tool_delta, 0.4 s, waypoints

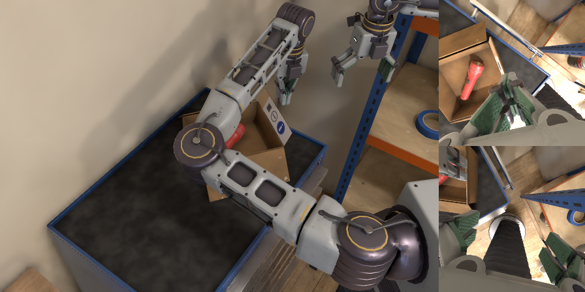R 356 682 846, 0 100 0, 99 0 16, 112. L 183 789 905, 0 100 0, 96 0 27, 0. Camera 966, 1 74 67, 100 -1 0

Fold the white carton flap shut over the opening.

R500500500500500500500 L503517529500501496500
